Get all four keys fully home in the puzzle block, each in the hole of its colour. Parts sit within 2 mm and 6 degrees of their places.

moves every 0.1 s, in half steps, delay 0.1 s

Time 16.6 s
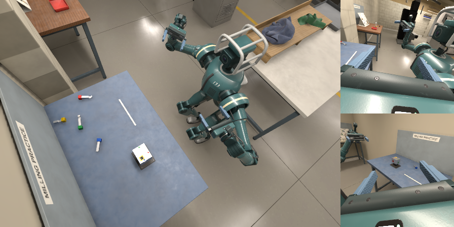C564 R516689452477507403408467520110e523757527 L565691347457507590590501543110e635747301

hold
R500496500 L500496500
R500486500e500486500 L500484500e500486500
R500470500e500470500 L500470500e500470500
R500458500e500458500 L500458500e502456500
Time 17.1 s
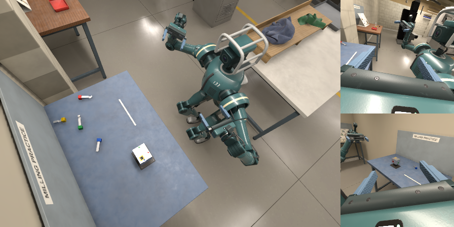C564 R516686452477507403408467520110e523755527 L565689347457507590590501543110e635746301

R500448500e498448500 L500448500e504444500
R500448500e498448500 L500448500e502446500
R500452500e500452500 L500452500e500452500
R500454500e500454500 L500454500e500456500
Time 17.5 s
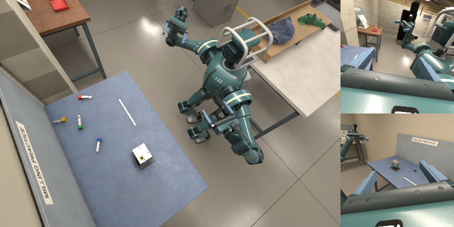C564 R516676452477507403408467520110e523745527 L565678347457507590590501543110e635735301

R500454500e500454500 L500454500e500454500
R500456500e500456500 L500456500e500456500
R500458500e500458500 L500458500e500458500
R500458500e500460500 L500460500e500460500
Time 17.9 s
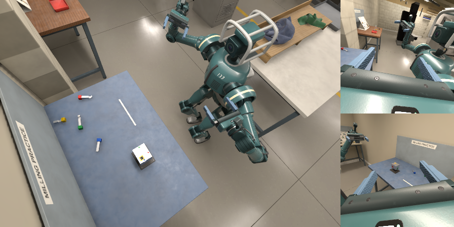C564 R516666452477507403408467520110e523735527 L565669347457507590590501543110e635725301

R500458500e500458500 L500458500e498460500
R500466500e504466500 L500464500e496468500
R500480500e506480499 L500480500e494484503
hold
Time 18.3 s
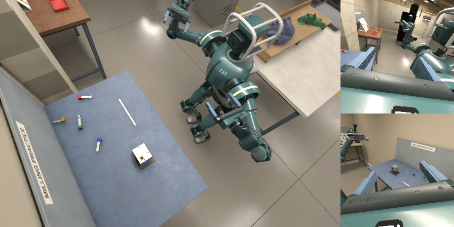C564 R516658452477507403408467520110e523726527 L565661347457507590590501543110e635717301

hold
hold
hold
L500498500
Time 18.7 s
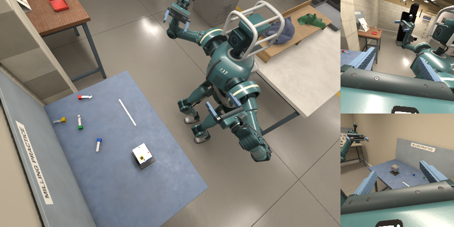C564 R516658452477507403408467520110e523726527 L565661347457507590590501543110e635716301

B501500502
B506502508
B513504519
B521507531
B528510542
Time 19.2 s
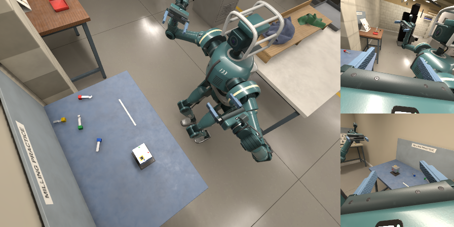C564 R514658448479507402407467518110e519726523 L566660345455507589589501545110e636716300

B534513551
B539515560
B544517567
B548519573
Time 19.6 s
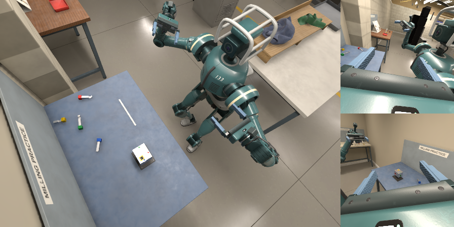C564 R502658423494507400406467504110e496726499 L568660329442507581582501558110e644716295

B551520578
B551521579
B552521580
B551521578
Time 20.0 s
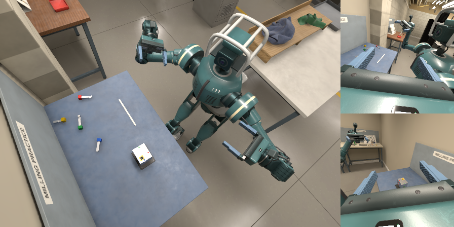C564 R490658383516507402407467482110e467726455 L576661306425507566566501575110e658716290

B549520575
B546519572
B542516565
B537514558
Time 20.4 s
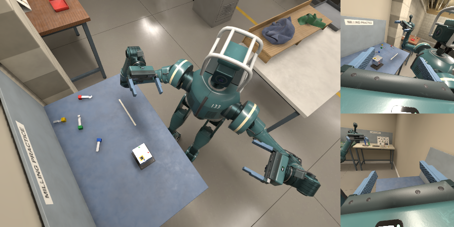C564 R488658341538507408413468462110e450726406 L589661285413507548548501588110e672716288

B531511548
B525509537
B518506527
B510504516
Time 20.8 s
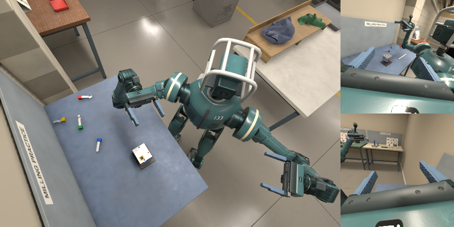C564 R492658314551507414420467449110e445726373 L600661273406507535535501594110e682716289

hold
hold
hold
hold
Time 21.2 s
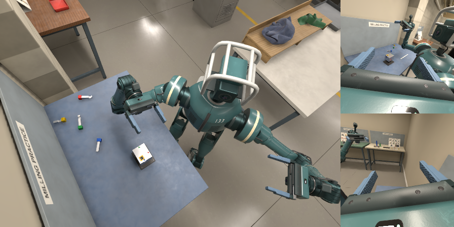C564 R494658309554507416422467447110e444726366 L603660271405507532532501595110e684716289

hold
hold
hold
R500498500 L500498500
R500486500e500486500 L500486500e500486500
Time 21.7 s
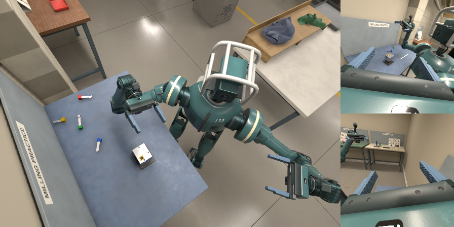C564 R494658309553507416421467447110e444726366 L602660271405507532532501595110e684716289

R500468500e500468500 L500468500e500468500
R500454500e500454500 L500454500e500454500
R500448500e498448498 L500448500e502446502
R500448500e498448498 L500448500e504446502
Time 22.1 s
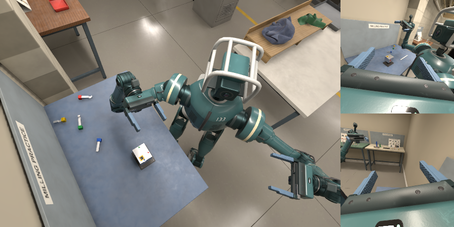C564 R494652309553507416421467447110e444719366 L602654271405507532532501595110e684710289

R500454500e498454500 L500454500e502454500
R500462500e500464502 L500464500e498464500
R500476500e504478504 L500476500e496480498
hold
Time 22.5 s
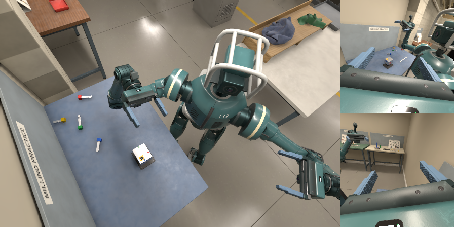C564 R494641309553507416421467447110e444709366 L602644271405507532532501595110e685700289

hold
hold
hold
hold
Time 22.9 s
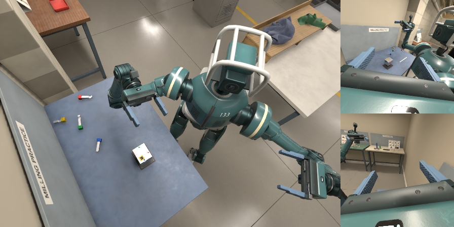C564 R494641309553507416421467447110e444708366 L602643271405507532532501595110e684699289

R492504501506502495460
R484510502511504489460
R478514502518508482460
R472518501526512475500
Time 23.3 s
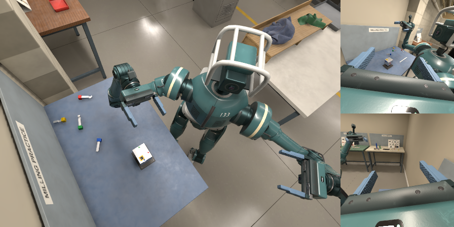C564 R492642309552509415419475447110e444709368 L602643271405507532532501595110e684699289

R468522501533518469500 L500500500
R464528502539520464500
R460532502540522462460
R456534502540524462460
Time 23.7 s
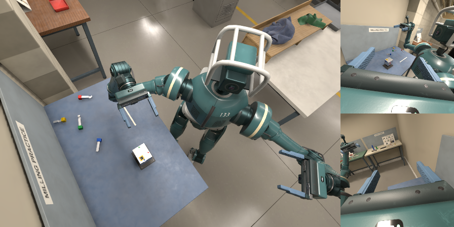C564 R485647309544519412410508456091e443708376 L602643271405507532532501595110e684699289

R452538505541526464460e496490543
R450540505541528466468e498488538
R446544505541530468500
R444548506541530468500
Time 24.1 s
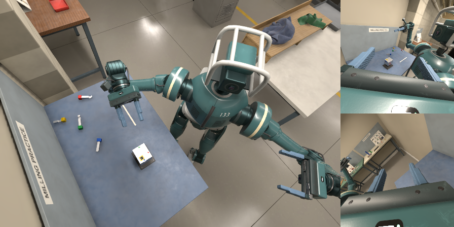C564 R474655310534535413411542482055e442706385 L602643271405507532532501595110e684699289

R442552508541532468500
R440552508539534470500
R439556510540536474500
R439560510540536474500
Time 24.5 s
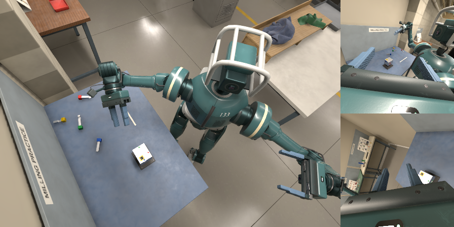C564 R462666312524553419423562517046e442703393 L602643271405507532532501595110e684699289

R437562510540538476500
R435562511540540478500
R435564512540542480500
R435568512538544482500e502474522
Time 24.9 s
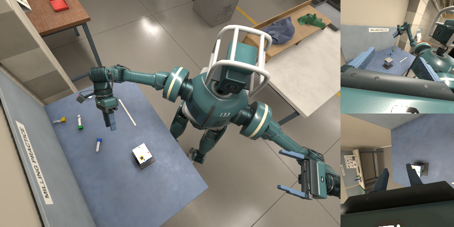C564 R448680314514572432445563555046e443698400 L602643271405507532532501595110e684699289

R435568512537544484500e502472518
R435568512537544486500e499478508
R433570515537546490500e495492488
R435570516535548492500e493514473
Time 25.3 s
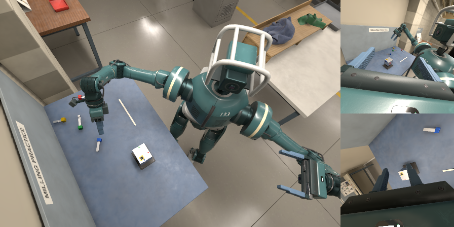C564 R434694317504587451475548584046e443692403 L602643271405507532532501595110e684699289

R437570516536548494500e493512469
R437570514534548497500e492508465
R437570514534548501500e495508470
R439572516534550503500e494510464
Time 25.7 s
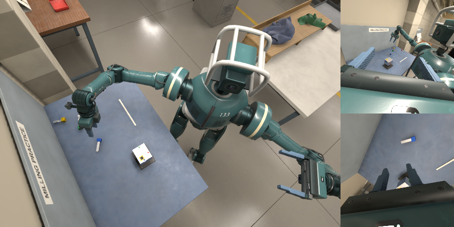C564 R420710321495597475510525596046e442694397 L602643271405507532532501595110e684699289

R441570518533550507500e494506462
R441568518533550509500e496510460
R443566518531548511500e496506456
R445566517532548515500e497508454
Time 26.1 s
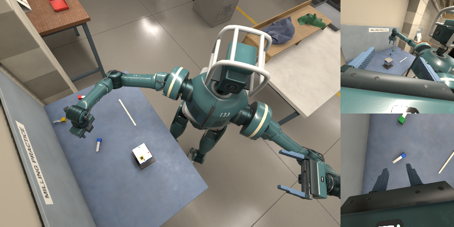C564 R408724325487599504544503590046e441696390 L602643271405507532532501595110e684699289

R447564517532548517500
R451560517530548519500
R455558516530546523500
R458558518531546525500e508512443
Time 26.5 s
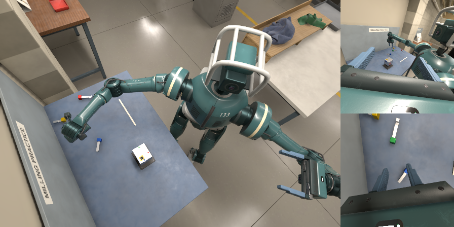C564 R397738329481593533574491567046e441699379 L602643271405507532532501595110e684699289

R460558520529544527500e508504439
R458558520529540529500e513504428
R462560520523532526500e517516432
R466558519516522519500
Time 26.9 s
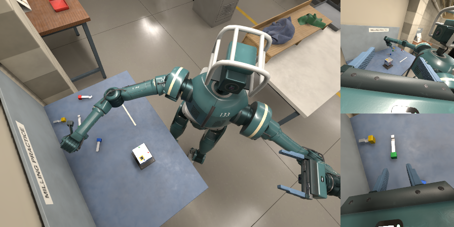C564 R388750334479578558592496539046e443701365 L602643271405507532532501595110e684699289

R476548520509512509500
R485534516
R493520509
hold
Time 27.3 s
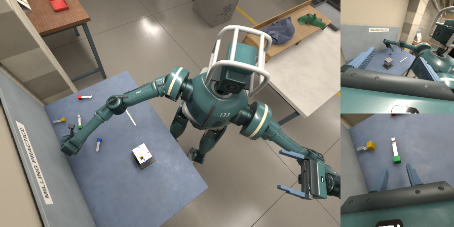C564 R383758338479573565595500531046e446704356 L602643271405507532532501595110e684699289

hold
hold
R495512513500500500494
R491526527
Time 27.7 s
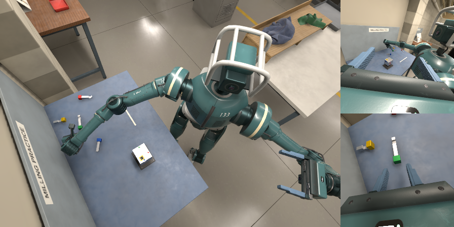C564 R383759338479574564595500531046e446705356 L602643271405507532532501595110e684699289

R488536537
R488538537
R491532531
R494526523
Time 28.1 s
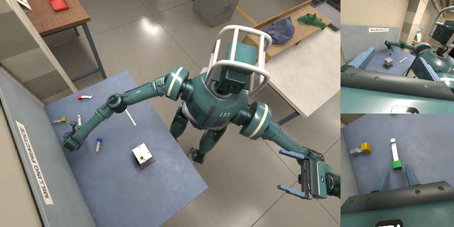C564 R381766346479573564595500531040e446707360 L602643271405507532532501595110e684699289

R495518515
R497512510
R498506504
hold
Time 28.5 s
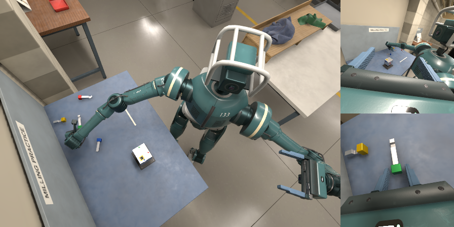C564 R380770349479574564595500531040e446709361 L602643271405507532532501595110e684699289

hold
R500500498498500500460
hold
hold
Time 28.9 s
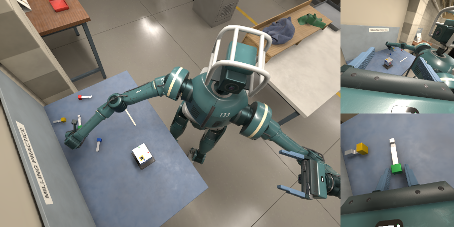C564 R380770349479574564595500531031e446709361 L602643271405507532532501595110e684699289

hold
hold
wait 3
R500484502
R500466502500498498500
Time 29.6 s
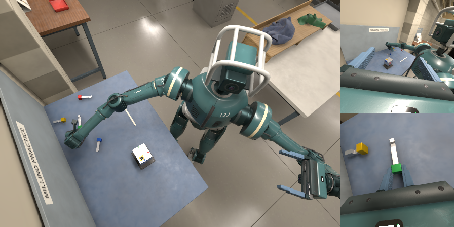C564 R380770349479574564595500531023e446709361 L602643271405507532532501595110e684699289

R508456499499490488500
R516456498496480476500
R522464496493470467500
R526474495490464461500
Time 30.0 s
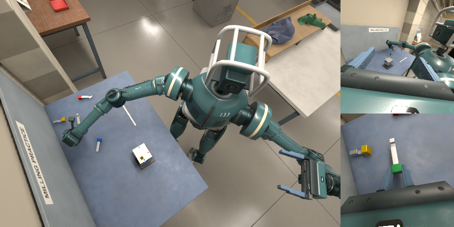C564 R381762349481577561592493539023e443705368 L602643271405507532532501595110e684699289

R529480493490460459500
R529482493488460459500
R531482493486458459500
R536480494486458461500
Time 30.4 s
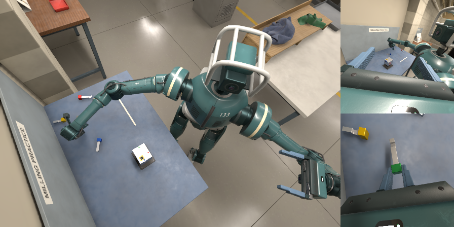C564 R387757347489586550572473564023e441701377 L602643271405507532532501595110e684699289

R538480494484458463500
R540480494482456464500
R540480494480456464500
R544478496480456464500
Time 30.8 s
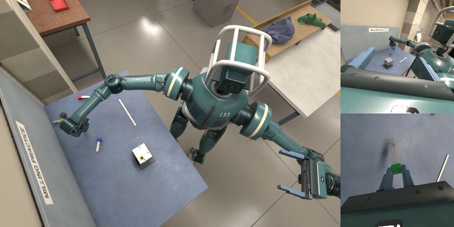C564 R395753346500593537539466586023e441698385 L602643271405507532532501595110e684699289

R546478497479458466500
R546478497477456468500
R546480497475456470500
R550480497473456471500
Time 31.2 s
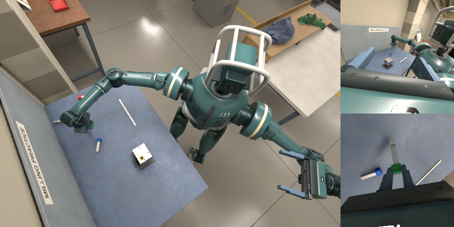C564 R405748345513596523501477597023e441695393 L602643271405507532532501595110e684699289

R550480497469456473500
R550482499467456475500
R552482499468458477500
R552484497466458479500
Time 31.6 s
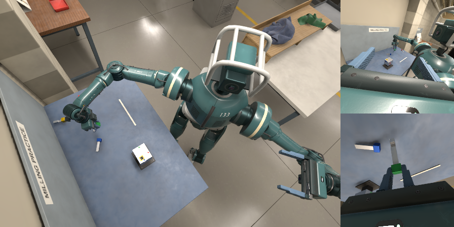C564 R415744344527596508466501594023e442691401 L602643271405507532532501595110e684699289

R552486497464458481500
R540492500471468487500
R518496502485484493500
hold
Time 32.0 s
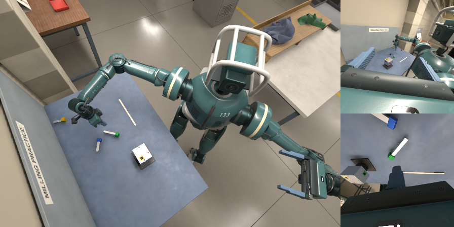C564 R425742344538592495443528577000e445686409 L602643271405507532532501595110e684699289

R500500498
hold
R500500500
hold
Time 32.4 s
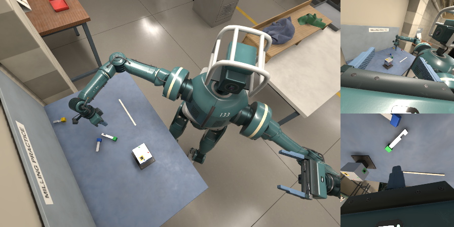C564 R426741344539592494442530576000e445686410 L602643271405507532532501595110e684699289

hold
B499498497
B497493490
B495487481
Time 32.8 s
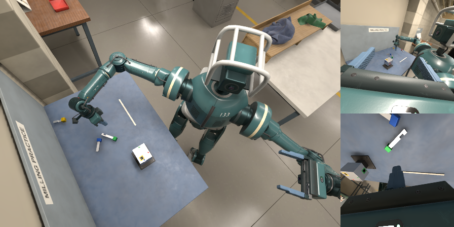C564 R425741345539592494442529576000e445686410 L602643271406507533533501595110e684699289

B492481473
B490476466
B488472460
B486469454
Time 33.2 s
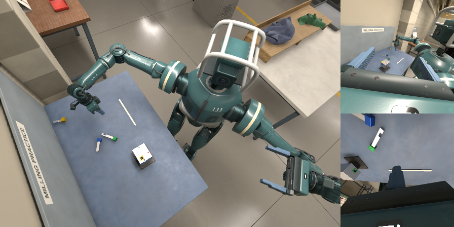C564 R418741365538592491449529581000e443686426 L587643276409507540541501591110e672699287

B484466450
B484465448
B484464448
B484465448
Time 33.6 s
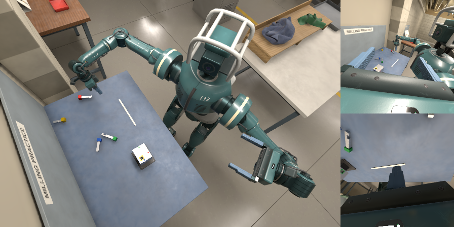C564 R409741401536592485462530587000e443686456 L564643288416507554554501584110e650699286

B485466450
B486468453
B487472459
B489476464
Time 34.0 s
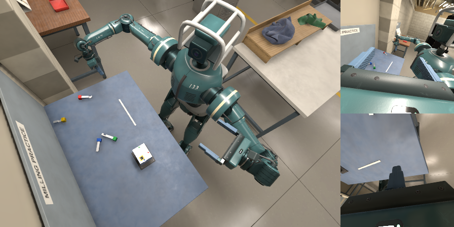C564 R406741436534592480475530592000e448686487 L542643303424507565565501576110e627699288

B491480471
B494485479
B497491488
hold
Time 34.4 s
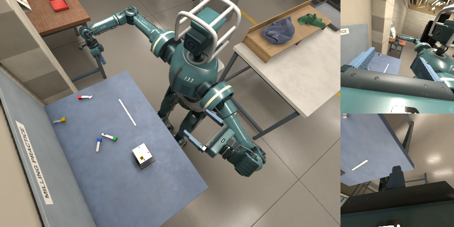C564 R407742456532592477482530594000e453686505 L532643312430507571571501570110e614699291

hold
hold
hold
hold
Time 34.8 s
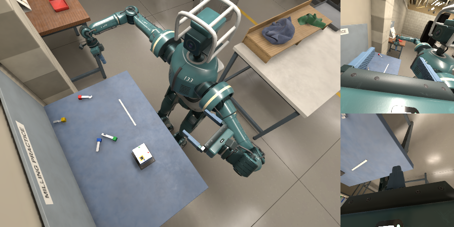C564 R407741456532592477482530594000e453686506 L532643312430507571571501570110e613699291

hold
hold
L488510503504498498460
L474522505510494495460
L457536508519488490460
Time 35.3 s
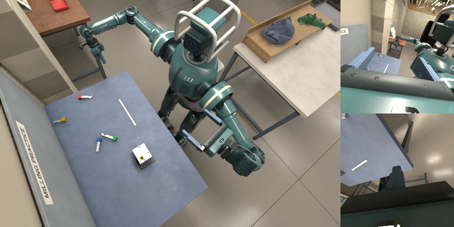C564 R407741456532592477482530594000e453686506 L531644312430506571571500571108e613700291

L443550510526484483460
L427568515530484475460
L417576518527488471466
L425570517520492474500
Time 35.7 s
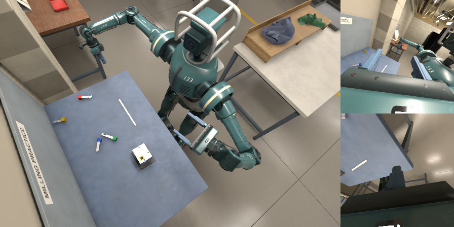C564 R407741456532592477482530594000e453686506 L519654315423503564562479575072e613706293

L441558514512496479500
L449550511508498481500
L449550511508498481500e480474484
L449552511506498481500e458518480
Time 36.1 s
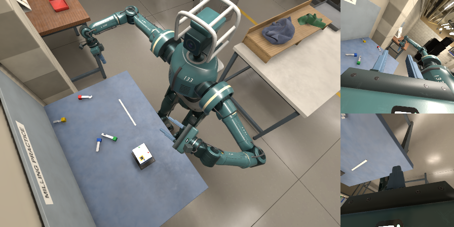C564 R407741456532592477482530594000e453686506 L505668318423509563555460574047e614697292

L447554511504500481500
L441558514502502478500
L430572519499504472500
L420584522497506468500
